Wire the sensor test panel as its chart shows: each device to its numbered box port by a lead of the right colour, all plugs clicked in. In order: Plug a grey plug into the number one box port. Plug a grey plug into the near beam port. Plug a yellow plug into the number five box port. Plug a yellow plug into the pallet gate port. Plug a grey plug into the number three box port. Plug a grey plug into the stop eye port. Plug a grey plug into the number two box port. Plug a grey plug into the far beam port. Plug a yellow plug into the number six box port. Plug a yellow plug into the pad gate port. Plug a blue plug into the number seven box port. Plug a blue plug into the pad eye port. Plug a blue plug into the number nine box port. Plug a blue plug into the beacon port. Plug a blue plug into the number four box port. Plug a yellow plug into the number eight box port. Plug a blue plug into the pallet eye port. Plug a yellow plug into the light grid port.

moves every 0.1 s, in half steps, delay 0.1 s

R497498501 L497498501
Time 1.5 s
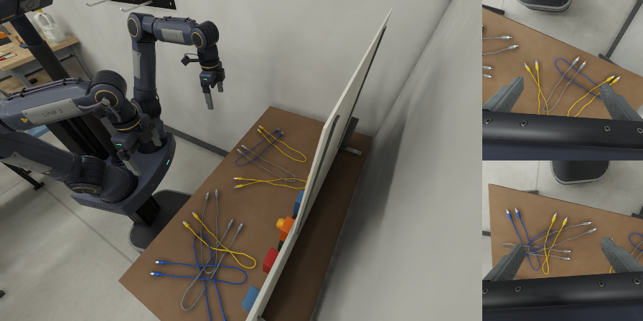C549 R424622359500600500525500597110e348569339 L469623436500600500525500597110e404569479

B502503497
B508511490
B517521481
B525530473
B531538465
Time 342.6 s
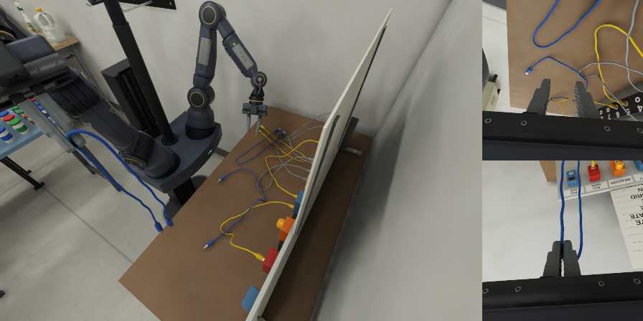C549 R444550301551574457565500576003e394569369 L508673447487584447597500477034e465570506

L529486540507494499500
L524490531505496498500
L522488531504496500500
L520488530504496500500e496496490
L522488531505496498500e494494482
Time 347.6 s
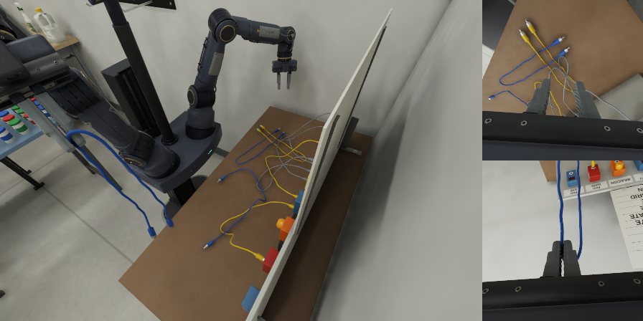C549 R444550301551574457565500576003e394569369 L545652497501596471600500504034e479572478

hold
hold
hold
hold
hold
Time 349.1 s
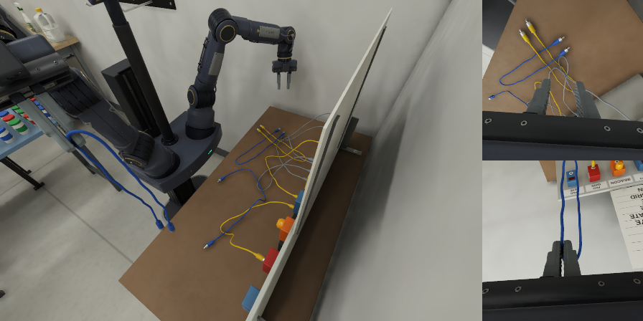C549 R444550301551574457565500576003e394569369 L545652497501596471600500504034e479572478

hold
hold
hold
hold
hold
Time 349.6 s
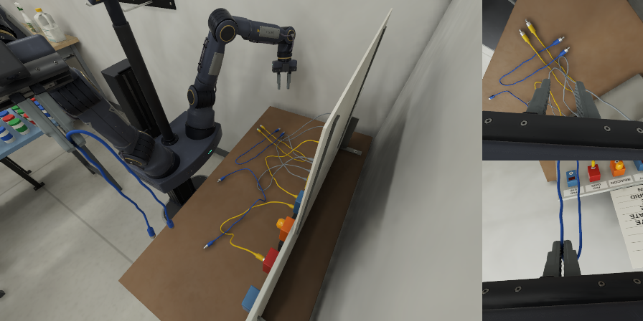C549 R444550301551574457565500576003e394569369 L545652497501596471600500504034e479572478

hold
hold
hold
hold
hold
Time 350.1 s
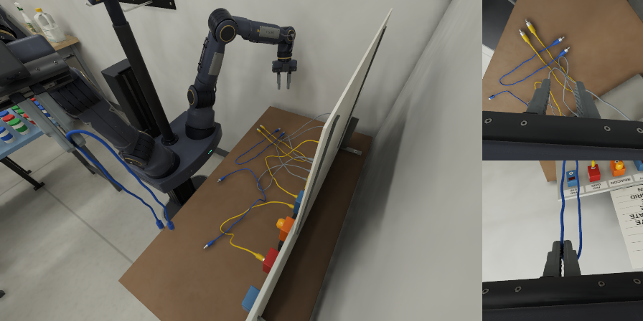C549 R444550301551574457565500576003e394569369 L545652497501596471600500504034e479572478

hold
hold
hold
hold
hold
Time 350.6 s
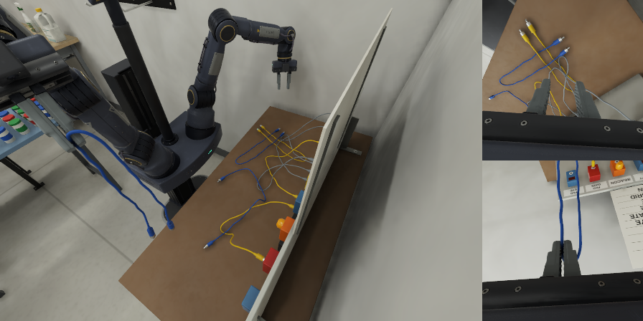C549 R444550301551574457565500576003e394569369 L545652497501596471600500504034e479572478

hold
hold
hold
hold
hold
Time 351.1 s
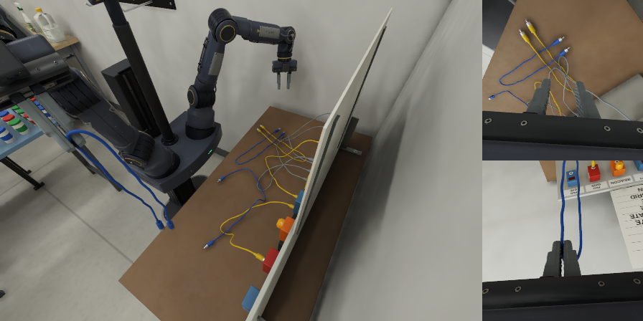C549 R444550301551574457565500576003e394569369 L545652497501596471600500504034e479572478

hold
hold
hold
hold
hold
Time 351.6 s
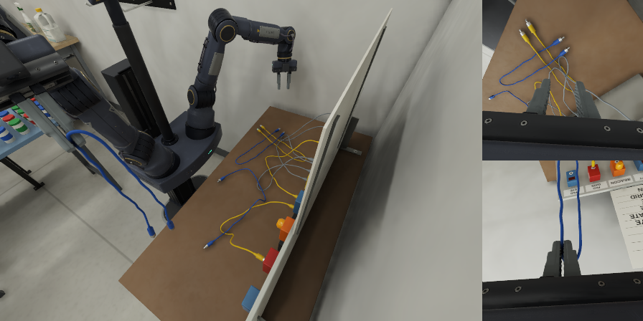C549 R444550301551574457565500576003e394569369 L545652497501596471600500504034e479572478

hold
hold
hold
hold
hold
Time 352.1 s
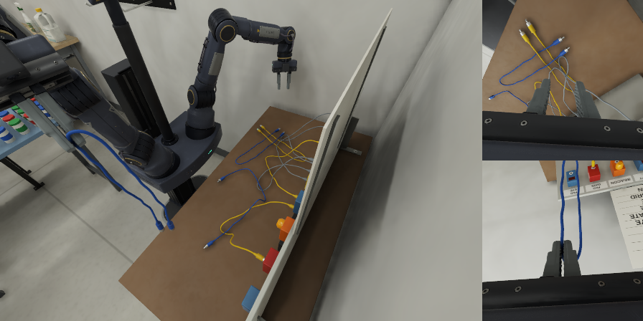C549 R444550301551574457565500576003e394569369 L545652497501596471600500504034e479572478

hold
hold
hold
hold
hold
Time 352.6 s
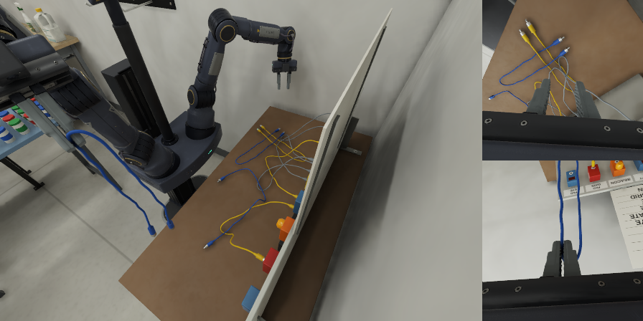C549 R444550301551574457565500576003e394569369 L545652497501596471600500504034e479572478

hold
hold
hold
hold
hold
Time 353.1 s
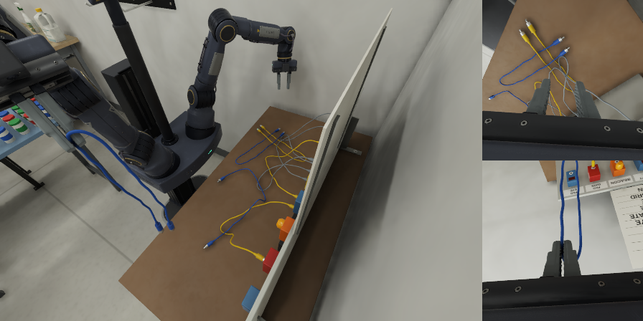C549 R444550301551574457565500576003e394569369 L545652497501596471600500504034e479572478

hold
hold
hold
hold
hold
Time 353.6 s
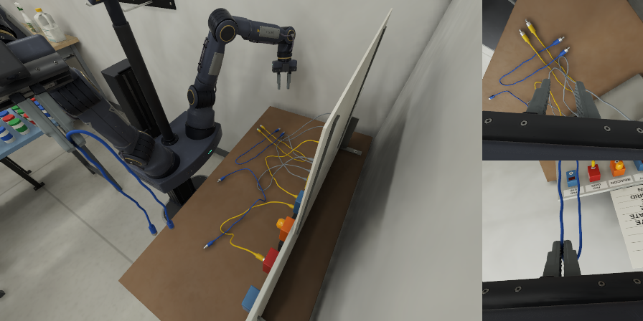C549 R444550301551574457565500576003e394569369 L545652497501596471600500504034e479572478

hold
hold
hold
hold
hold
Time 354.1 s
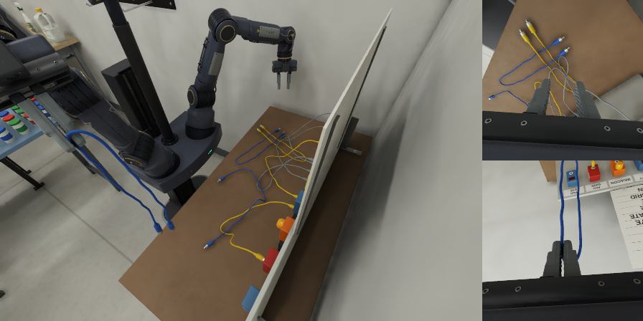C549 R444550301551574457565500576003e394569369 L545652497501596471600500504034e479572478

hold
hold
hold
hold
hold
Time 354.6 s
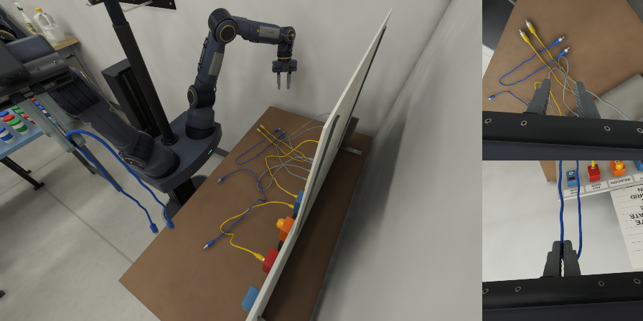C549 R444550301551574457565500576003e394569369 L545652497501596471600500504034e479572478

hold
hold
hold
hold
hold
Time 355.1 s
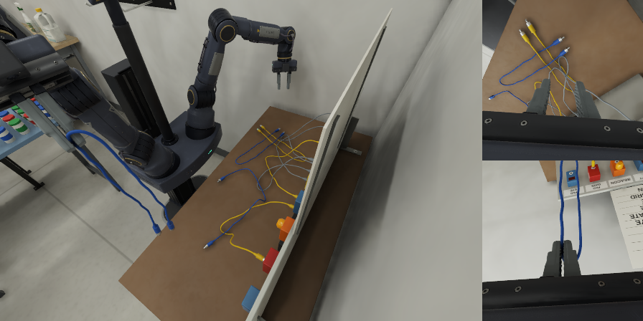C549 R444550301551574457565500576003e394569369 L545652497501596471600500504034e479572478

hold
hold
hold
hold
hold
